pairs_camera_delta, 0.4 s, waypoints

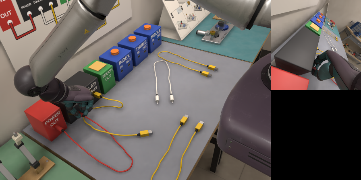R -176 74 788, 5 77 64, 68 -49 54, 7, tips 15 35 124, 24 56 126, 6 56 125, -10 43 56, -22 42 51. Base. Camera 1394, -8 -76 -64

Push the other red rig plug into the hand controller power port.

position x=-10 y=-3 z=+5 grip=-7 thumb thumb_x=+3 thumb_y=+12 thumb_z=-4 index index_x=-2 index_y=-8 index_z=-3 middle middle_x=-1 middle_y=-6 middle_z=-3 ring ring_x=+0 ring_y=+0 ring_z=+0 little little_x=+0 little_y=+0 little_z=+0 | base forward=+0 left=+0 turn_left=+0.0
